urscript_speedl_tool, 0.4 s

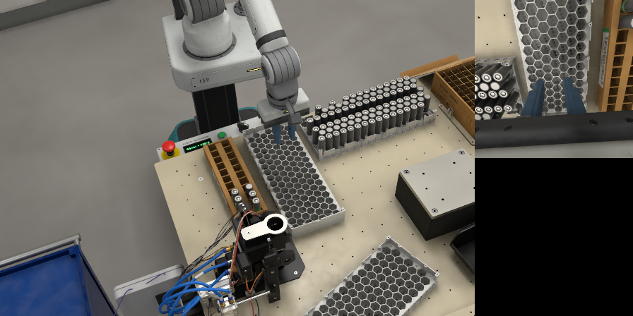R 16 1027 939, 0 100 1, -94 1 -34, 26. Camera 1144, -7 76 65, 100 9 0

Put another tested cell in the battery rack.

speedl(in_tool([0.095, 0.166, 0.003, 0.00, 0.00, 0.00]), a=5)
rq_move(195)
